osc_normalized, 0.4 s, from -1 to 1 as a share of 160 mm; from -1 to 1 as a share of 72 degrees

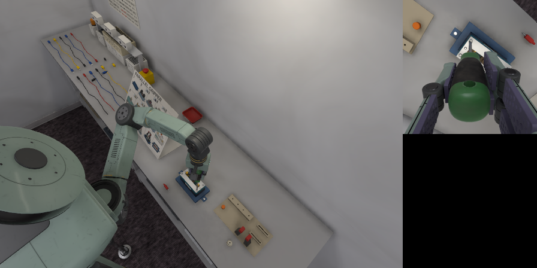R 549 -142 235, 0 0 -100, -50 87 0, 30. Base. Camera 232 -424 1094, 45 39 -81, 68 -73 3

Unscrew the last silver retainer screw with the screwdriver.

[0.000, 0.000, -0.013, -0.001, 0.000, -0.543, 0.99, 0.000, 0.000, 0.000]
